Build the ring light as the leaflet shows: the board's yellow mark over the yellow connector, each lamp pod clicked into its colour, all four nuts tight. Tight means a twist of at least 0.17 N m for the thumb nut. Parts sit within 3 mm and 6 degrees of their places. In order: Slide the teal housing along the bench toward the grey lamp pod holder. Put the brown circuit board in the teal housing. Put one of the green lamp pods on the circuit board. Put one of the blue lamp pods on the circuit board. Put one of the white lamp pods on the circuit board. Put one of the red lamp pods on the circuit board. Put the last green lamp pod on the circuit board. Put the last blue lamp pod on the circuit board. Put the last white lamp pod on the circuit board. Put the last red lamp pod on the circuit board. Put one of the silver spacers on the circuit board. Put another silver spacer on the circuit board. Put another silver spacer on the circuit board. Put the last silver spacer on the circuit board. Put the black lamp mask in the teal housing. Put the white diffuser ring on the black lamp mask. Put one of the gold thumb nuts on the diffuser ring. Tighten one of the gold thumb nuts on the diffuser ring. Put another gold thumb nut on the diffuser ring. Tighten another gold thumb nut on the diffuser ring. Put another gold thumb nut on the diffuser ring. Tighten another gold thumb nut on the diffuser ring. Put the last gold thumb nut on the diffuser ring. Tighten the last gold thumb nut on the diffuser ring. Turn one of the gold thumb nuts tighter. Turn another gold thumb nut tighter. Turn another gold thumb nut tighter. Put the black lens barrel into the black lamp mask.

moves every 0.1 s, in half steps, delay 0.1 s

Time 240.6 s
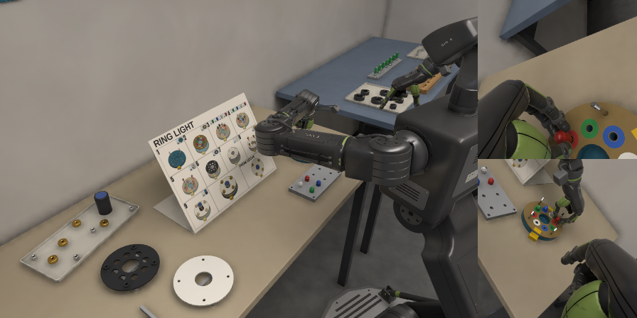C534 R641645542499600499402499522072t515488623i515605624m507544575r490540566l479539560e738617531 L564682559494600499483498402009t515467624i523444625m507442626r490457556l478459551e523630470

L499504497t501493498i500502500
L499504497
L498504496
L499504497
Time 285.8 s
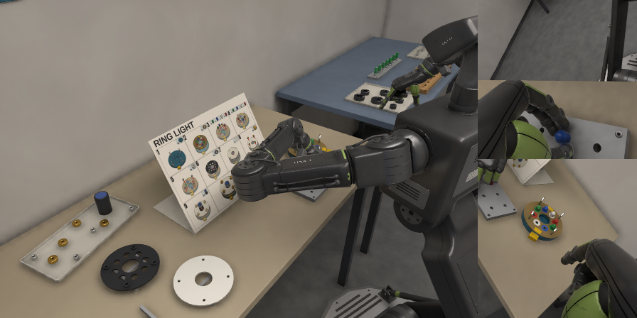C534 R641645542499600499402499522072t515488623i515605624m507544575r490540566l479539560e738616531 L565687491500600499400500497013t515468624i524441625m506441625r490460566l478461560e507635428

Lt500496500i500505500m500505500
Lt500501500i499506500m500500499
Lt500497499i499502499m500502498l500500499
L498500499t501493498i499503498m500504498r500500498l500500498
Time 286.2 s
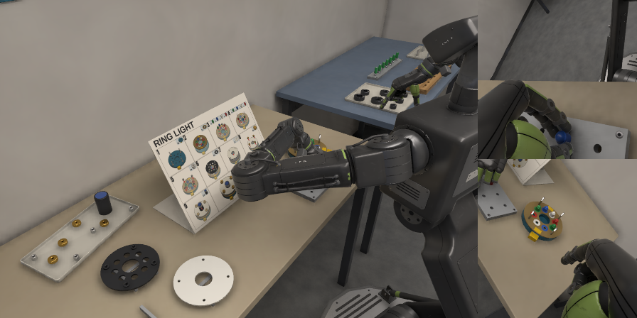C534 R641645542499600499402499522072t515488623i515605624m507544575r490540566l479539560e738616531 L565687491500600499400500497010t515469625i524445626m506442626r490460566l478461560e507635428

Lt501491497r500500497l501500497
Lt501492498
Lr500500497l501499497
Li499504499m500505498r500500497
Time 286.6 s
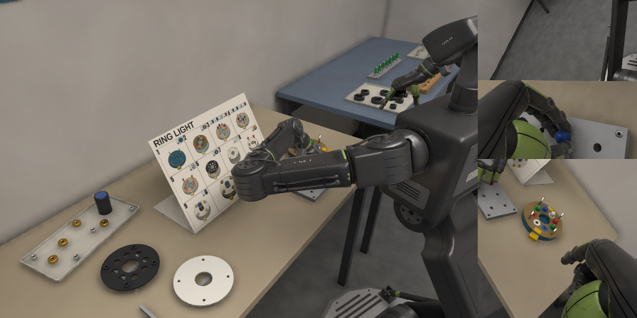C534 R641645542499600499402499522072t515488623i515605624m507544575r490540566l479539560e738616531 L565687491500600499400500497009t515466624i524444625m506442626r490460563l479461557e507635428

Ll500500498
Lr500500497l500500498
hold
L499498497r500499497l500499498
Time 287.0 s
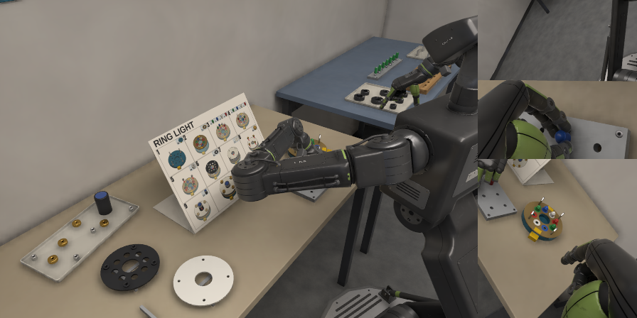C534 R641645542499600499402499522072t515488623i515605624m507544575r490540566l479539560e738616531 L565687491500600499400500497009t515467624i524444626m506442626r490460560l479460554e507635428

L501490498
L500484500
L501480498t500493498r499499499l500499499
L501476498
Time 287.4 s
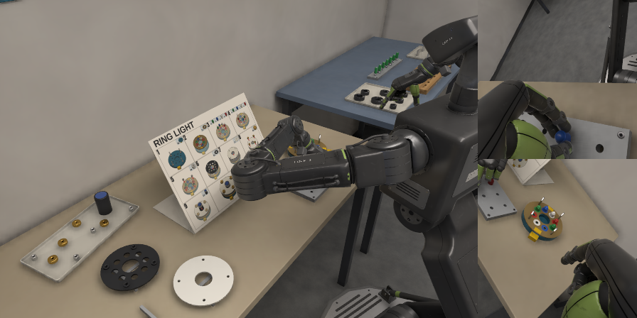C534 R641645542499600499402499522072t515488623i515605624m507544575r490540566l479539560e738616531 L565685491500600499400500497009t515467624i524444626m506442625r490459558l479459552e507635428

L499470497
L500464500
L500454504
L503450518e498478522
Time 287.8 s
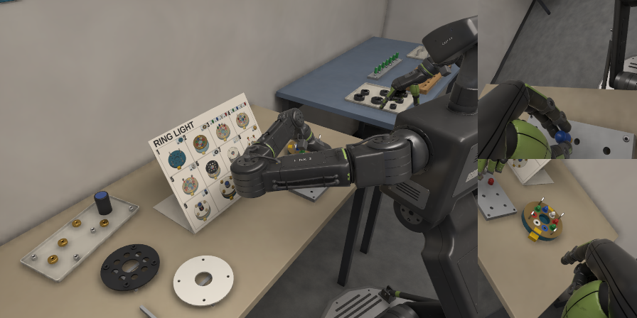C534 R641644542499600499402499522072t515488623i515605624m507544575r490540566l479539560e738616531 L565678491500600500400500497009t515467624i524444626m506443625r490458557l478458552e507633428

L506464547
L509480570
L512490584
L513496587500502500500
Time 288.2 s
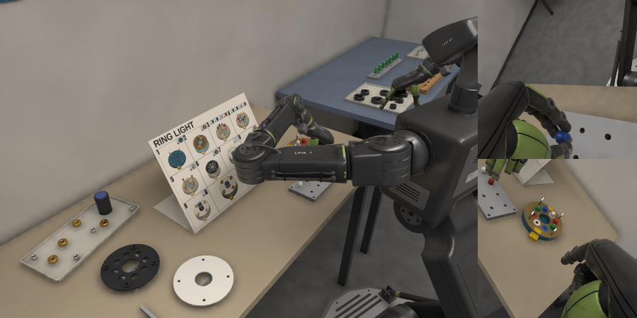C534 R641644542499600499402499522072t515488623i515605624m507544575r490540566l479539560e738617531 L567671503500600499400500497008t515467624i524444626m506443625r490458557l478458552e508630439

L515496588t500492498r500499499
L513496587t500491497i499504498l500500499e535494579
L511498586t500490497i498505498m500506497r500499499
L511498586503502499500
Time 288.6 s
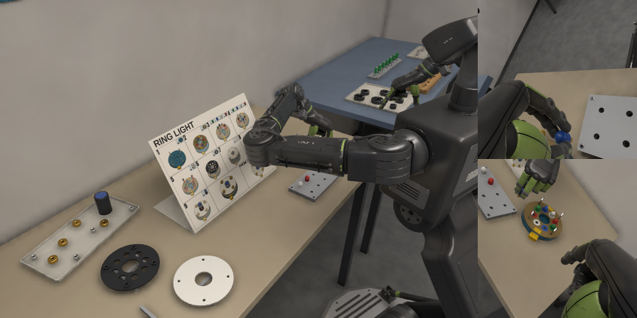C534 R641644542499600499402499522072t515488623i515605624m507544575r490540566l479539560e738616531 L570671523500600499400500498008t515466624i524445625m506442625r490458556l478458551e515630457

L515498584
L517498580i499505498
L514500571502502501500
L510502559
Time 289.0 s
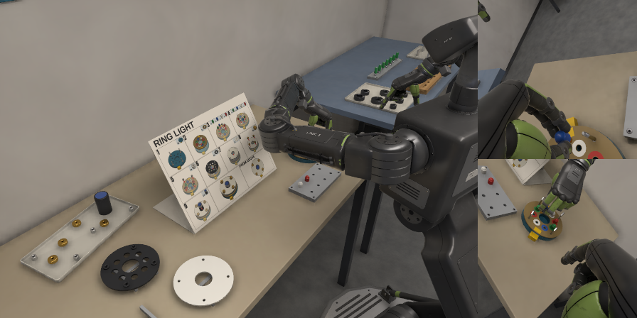C534 R641645542499600499402499522072t515488623i515605624m507544575r490540566l479539560e738616531 L574671542501600499400501499008t515466624i524445625m507443625r490457556l478458551e526629473

L507514538
L504524519i499504499m499505498e520502517
L500530507t500494498i500503499m499504498
L500528500
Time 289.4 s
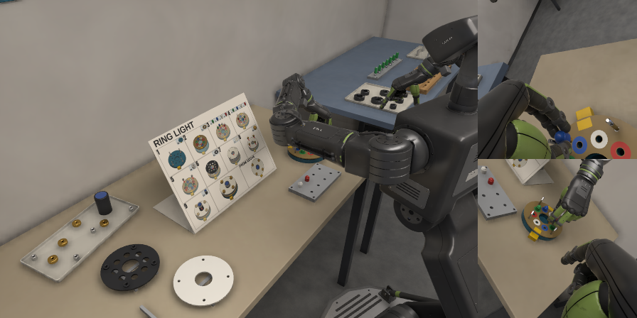C534 R641645542499600499402499522072t515488623i515605624m507544575r490540566l479539560e738616531 L575675550501600499400501500008t515466624i524444625m506443625r490457556l478458551e534629482

L500526496
L499518497i499502499
L499508497
hold
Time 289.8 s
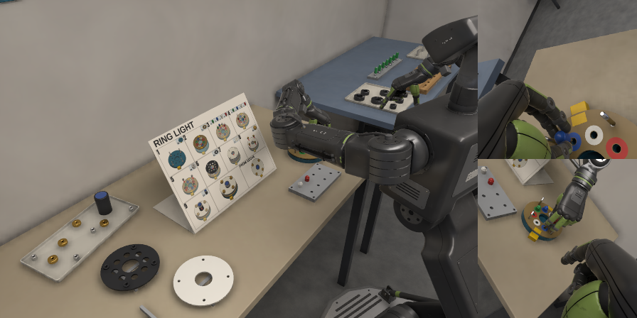C534 R641645542499600499402499522072t515488623i515605624m507544575r490540566l479539560e738616531 L575680550501600499400501500008t515467624i524445625m506443625r490457556l478458551e535632482

hold
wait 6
L498500496502500501500
L499500494503500502500
L499502494505500503500
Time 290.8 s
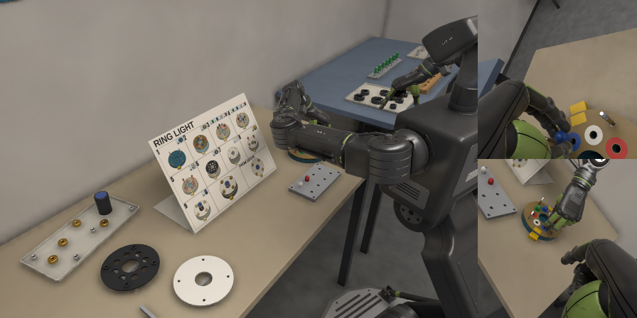C534 R641645542499600499402499522072t515488623i515605624m507544575r490540566l479539560e738616531 L575681550500600500400500500009t515467624i524444625m506443625r490457556l478458551e535632481

L500502496
L499500497502500501500
L499498497502500501500
L499498497
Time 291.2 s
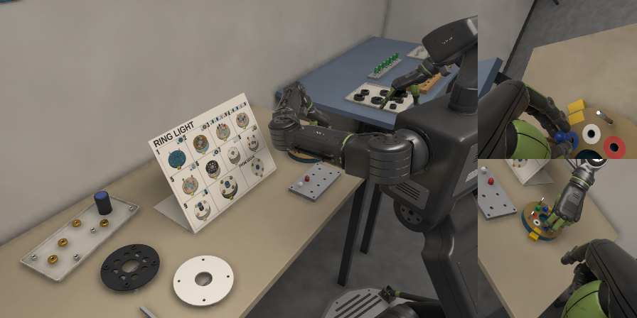C534 R641645542499600499402499522072t515488623i515605624m507544575r490540566l479539560e738616531 L575681549499600502400499500009t515467624i524444625m506443625r490457556l478458551e534632480

hold
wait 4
L501498498
L503500499
L503504499
